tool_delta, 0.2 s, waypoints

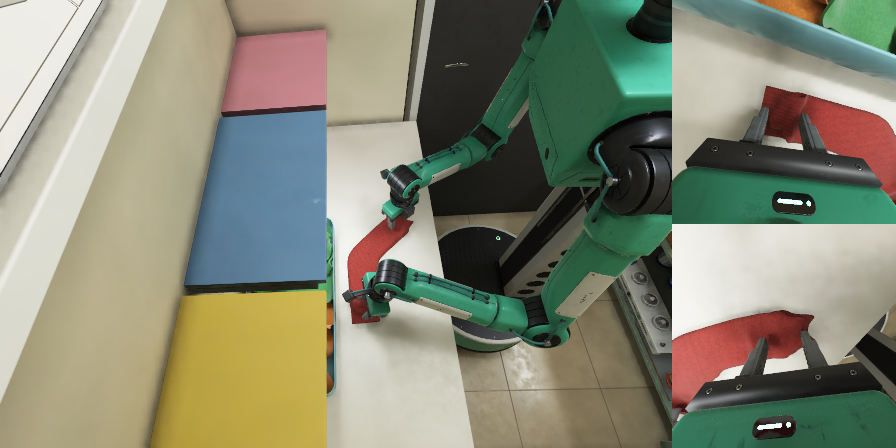R 124 993 578, 0 100 0, 79 0 62, 49. L 4 990 295, -30 95 -4, -13 0 99, 46. Base. Camera 1027, -7 86 50, 100 8 0

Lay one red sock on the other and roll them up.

R511507473499500500501 L496517495499476505500 B500500500
